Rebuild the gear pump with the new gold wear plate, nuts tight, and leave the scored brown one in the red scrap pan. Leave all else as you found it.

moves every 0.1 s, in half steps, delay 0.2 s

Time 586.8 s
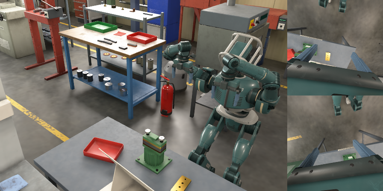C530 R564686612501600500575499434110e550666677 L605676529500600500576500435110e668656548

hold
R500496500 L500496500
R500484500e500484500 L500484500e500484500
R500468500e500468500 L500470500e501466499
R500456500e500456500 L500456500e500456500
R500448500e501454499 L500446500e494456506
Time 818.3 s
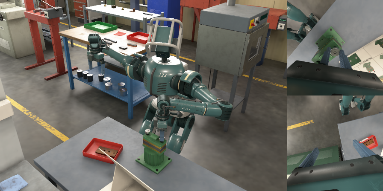C530 R429681634501600500575499433110e425661701 L527723514501600500478500402029e600681516

L495500504502622501500
L495500504502622501500
L495500504502622501500e500500500
L495500504502620501500
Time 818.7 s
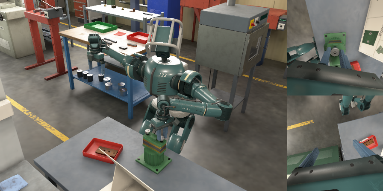C530 R429681634501600500575499433110e425661701 L527723513500600499410500456029e600681516

L495500505502618501500
L497500505502612501500
L497500505501602502500
L499500504501562502500e502496501
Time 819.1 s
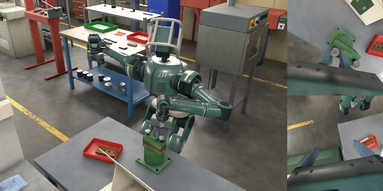C530 R429681634501600500575499433110e425661701 L527723513500600500409500541029e600682516

L499500502502524501500
hold
hold
L499500502502500499514
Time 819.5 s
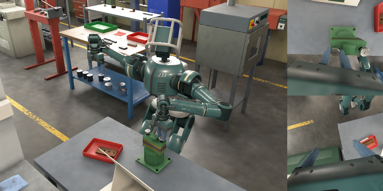C530 R429681634501600500575499433110e425661701 L526723514500600500439500579029e600682516

L499500502502500499509
hold
hold
L500500500501492502500
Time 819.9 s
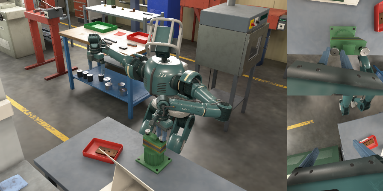C530 R429681634501600500575499433110e425661701 L526723514500600500440500580037e600682516

L500500500500456500500
L500500500500418500500
L500500500500394500500
L502500499500384500500
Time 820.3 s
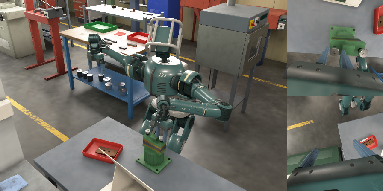C530 R429681634501600500575499433110e425661701 L526723514500600500429499571038e600682516

L502500499499378498500e498490501
L500500500499380498500
L498500501500380500500
L500500500500382500500
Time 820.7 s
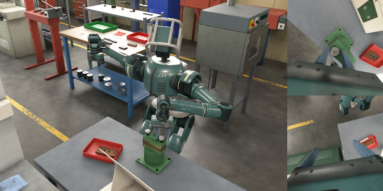C530 R429681634501600500575499433110e425661701 L526723514500600500400500496038e600681516

L500500500500378500500
L500500500500378500500e498494501
L500500500500380500500
L500500500500380500500
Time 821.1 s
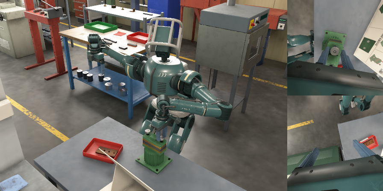C530 R429681634501600500575499433110e425661701 L526723514499600500441500419038e600681516

L500500500502380499500
L500500500502380499500e502490501
L500500500500378500500
L500500500500378500500
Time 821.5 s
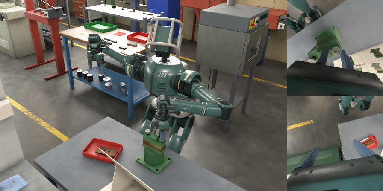C530 R429681634501600500575499433110e425661701 L526723514500600500525500403038e600681516

L500500500500380500500
L500500500499380498500
L500500500499380498500
L500500500500380500500e502492501
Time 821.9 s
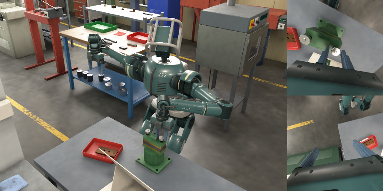C530 R429681634501600500575499433110e425661701 L526723514499600500591501459038e601679516

L500500500500378500500
L500500500500380500500
L500500500500386500500
L500500500500400500462
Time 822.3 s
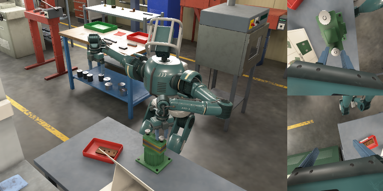C530 R429681634501600500575499433110e425661701 L526723514500600500589500546038e600678516

L500500500500438500500
Le502492501
hold
L500500500500508500500
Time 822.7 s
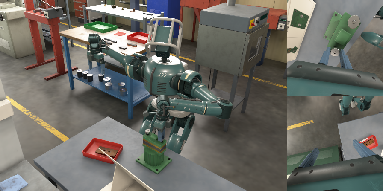C530 R429681634501600500575499433110e425661701 L526723514500600500540500592030e600679516

L500500500500542500500
L500500500500582500500
L499500498500608500500
L499500498501616502500
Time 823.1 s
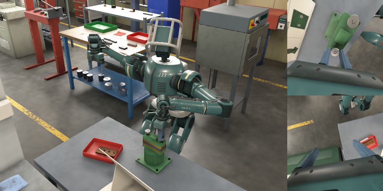C530 R429681634501600500575499433110e425661701 L526723514500600500549500587029e601678517

L499500498501618502500e498498501
L498500499501620502500
L497500497499622502500
L497500497499620502500
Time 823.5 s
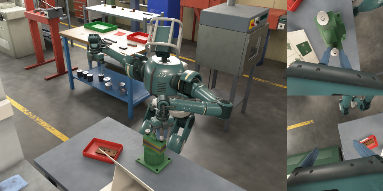C530 R429681634501600500575499433110e425661701 L527723514500600501598500522029e601679516

L495500497501622502500
L495500497501622502500e500498500
L495500497501620504500
L494500500501620504500
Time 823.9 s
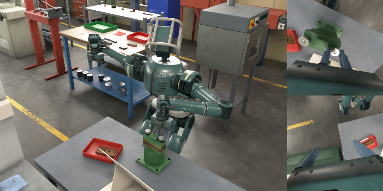C530 R429681634501600500575499433110e425661701 L527723514501600500578500437029e600680516

L494500500501620504500
L494500500501622504500e498498501
L494500500502622501500
L494500502502622501500
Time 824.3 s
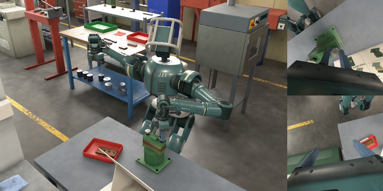C530 R429681634501600500575499433110e425661701 L527723514501600500500500400029e600681516

L494500502502622501500
L495500504502620501500
L495500504502622501500e500498500
L495500504502622501500
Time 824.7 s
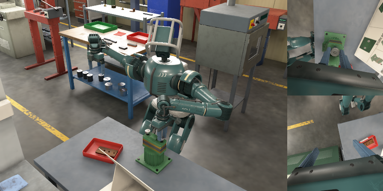C530 R429681634501600500575499433110e425661701 L527723513500600500422500437029e600681516

L495500504502620501500
L497500503501620502500
L497500505501616502500
L497500505501600502500e498496501
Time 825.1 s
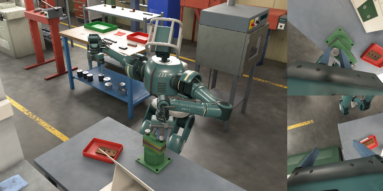C530 R429681634501600500575499433110e425661701 L527723513500600500402500521029e600681516

L497500503502562501500
L499500502
hold
hold
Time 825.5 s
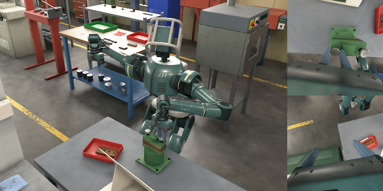C530 R429681634501600500575499433110e425661701 L526723514500600500436500577029e600681516

L499500502500500500514
L499500502500500500509
hold
L500500500502500501500
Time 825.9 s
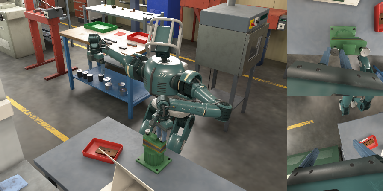C530 R429681634501600500575499433110e425661701 L526723514500600500439500580034e600681516

L500500500502492501500
L500500500500456500500
L500500500500418500500
L500500500500394500500
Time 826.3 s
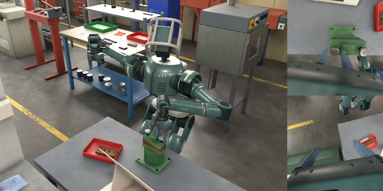C530 R429681634501600500575499433110e425661701 L526723514499600500438499578038e600682516

L500500500500384500500
L500500500499380498500e500494500
L500500500499380498500
L500500500500378500500
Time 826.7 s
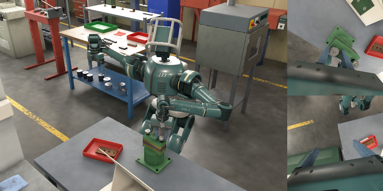C530 R429681634501600500575499433110e425661701 L526723514499600500402499518038e600682516

L500500500500378500500
L500500500500380500500e504496501
L500500500500380500500
L500500500500380500500
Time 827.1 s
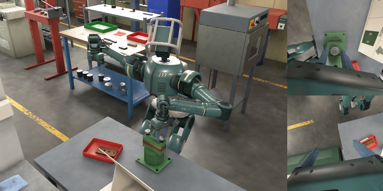C530 R429681634501600500575499433110e425661701 L526723514500600500424500434038e600681516

L500500500502378499500e498494501
L500500500502380499500
L500500500500380500500
L500500500500380500500
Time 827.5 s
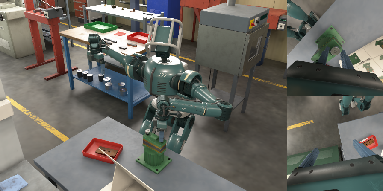C530 R429681634501600500575499433110e425661701 L526723514500600500504500400038e600680516

L500500500500378500500e502492501
L500500500500378500500
L500500500499380498500
L500500500500378500500
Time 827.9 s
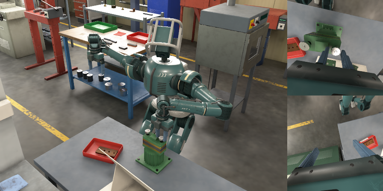C530 R429681634501600500575499433110e425661701 L526723514499600500580501440038e600680516

L500500500500378500500
L502500499500380500500e502492501
L500500500500382500500
L500500500500388500500
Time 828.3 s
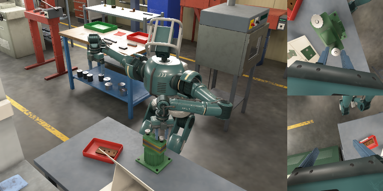C530 R429681634501600500575499433110e425661701 L526723514500600500597500525038e600679516

L500500500500398500462
L500500500500438500500
L500500500500478500500
hold
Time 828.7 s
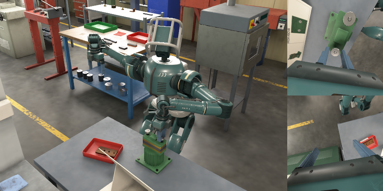C530 R429681634501600500575499433110e425661701 L526723514500600500547500588036e601678516

L500500500500504500500
L500500500500528500500
L498500501500558500500
L498500501500586500500e500496500
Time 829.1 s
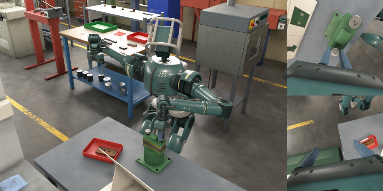C530 R429681634501600500575499433110e425661701 L526723514500600500539500592029e601678516

L498500499501606502500
L498500499501616502500
L498500499501616502500
L498500499501614502500
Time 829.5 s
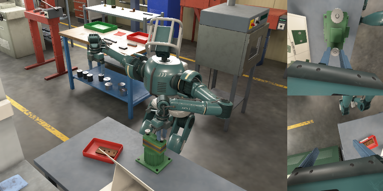C530 R429681634501600500575499433110e425661701 L527723514500600500583500555029e601678516

L498500499501614502500e498496501
L496500499501616502500
L496500499501618502500
L496500499501616502500
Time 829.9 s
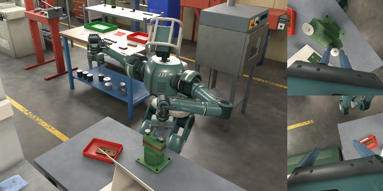C530 R429681634501600500575499433110e425661701 L527723514500600501596500474029e601679516

L496500499501616502500
L494500500501616502500e500498500
L494500500501616504500
L494500500503616503500
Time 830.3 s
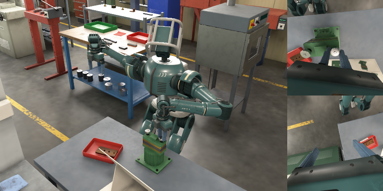C530 R429681634501600500575499433110e425661701 L527723514501600500543500410029e600680516

L494500502502616501500
L494500502501616502500
L494500502502616501500e496500499
L494500502502616501500
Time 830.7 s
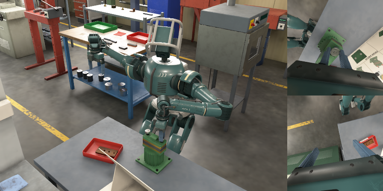C530 R429681634501600500575499433110e425661701 L527723514500600500460500408029e600681516

L495500504502618501500
L495500504501616502500
L495500504501616502500e500498500
L497500503501608502500
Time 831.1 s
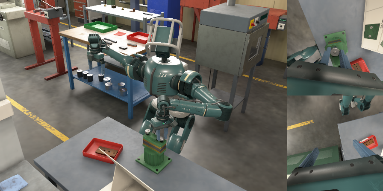C530 R429681634501600500575499433110e425661701 L527723514500600500405500470029e600682516

L497500503501596502500
L497500503502582501500
L497500503502572501500
L497500503500562500500
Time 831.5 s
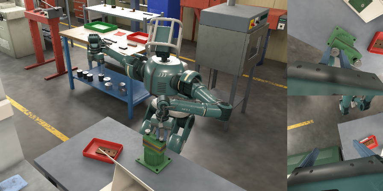C530 R429681634501600500575499433110e425661701 L527723514500600500411500545029e600682516

L497500503500550500500
L499500502501530502500
L499500502501514502500
hold
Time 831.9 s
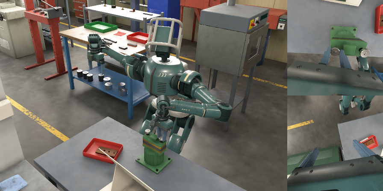C530 R429681634501600500575499433110e425661701 L527723514500600500439500579028e600683516

hold
L499500502500504500515
L499500502500502500514
hold
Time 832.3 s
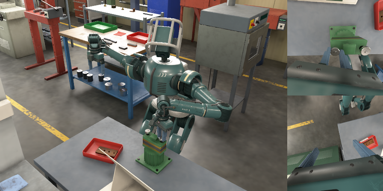C530 R429681634501600500575499433110e425661701 L527723514500600500442500582028e600683516

hold
L500490500
L500470500e494484500
L503448503e498478501
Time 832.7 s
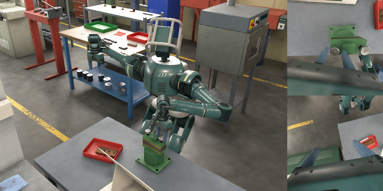C530 R429681634501600500575499433110e425661701 L526723514500600500443500582042e600683516

L511432509e501476502
L529432523e514480506
L553442541e537486514
L572452556e554490522
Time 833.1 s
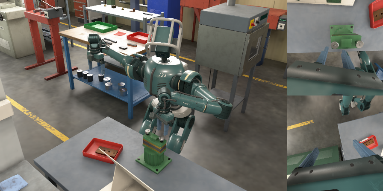C530 R429681634501600500575499433110e425661701 L528711516499600500443500582042e600679516

L578458563e564492528
L568468556
L551478540
L529488523
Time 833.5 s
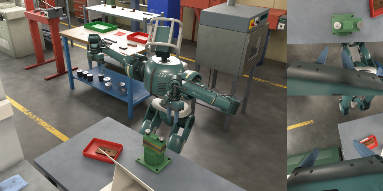C530 R429681634501600500575499433110e425661701 L543701528499600499443500582042e610676521

hold
hold
hold
L500500500
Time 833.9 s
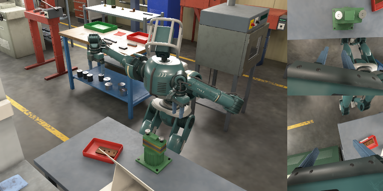C530 R429681634501600500575499433110e425661701 L548699532499600500443500582042e615676523

hold
hold
hold
hold
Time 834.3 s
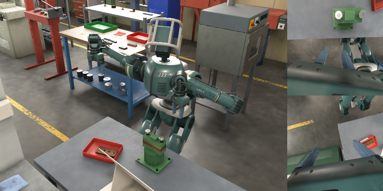C530 R429681634501600500575499433110e425661701 L548699532499600500443500582042e615676523

hold
hold
hold
hold
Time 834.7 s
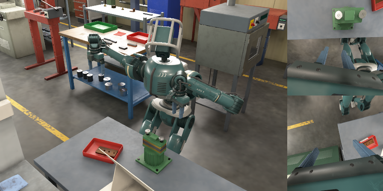C530 R429681634501600500575499433110e425661701 L548699532499600500443500582042e615676523

done
